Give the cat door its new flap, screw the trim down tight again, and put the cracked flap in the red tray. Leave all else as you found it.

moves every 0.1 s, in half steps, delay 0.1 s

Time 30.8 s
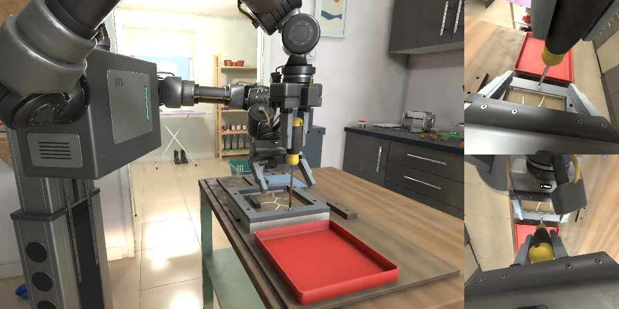C514 R538531390500600500587500549032e489440351 L537555391524561424404500470110e527508506

R500498500500622500500
R500498500500622500500
R500500500500622500500
R498500499499624502500e511518490
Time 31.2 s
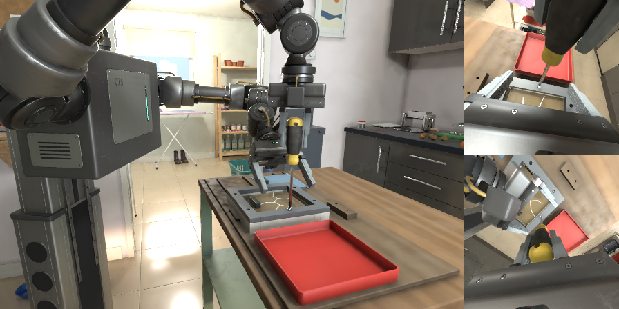C514 R538530390500600500594500465032e492445347 L537555391524561424404500470110e527508506

R498500499499622502500
R500498500500622500500e504508495
R499500502500622500500e502506496
R497500501500624500500e498498499
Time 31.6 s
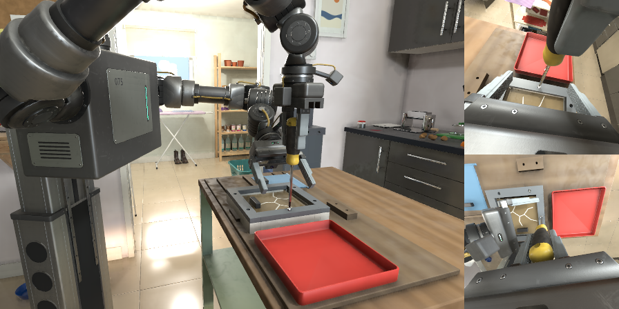C514 R538531390500600500533500406032e494448345 L537555391524561424405500470110e527508506

R497500501500622500500e500500500
R498498499500622500500e499496502
R500500500499622502500e502502501
R500500500499622502500e499498502
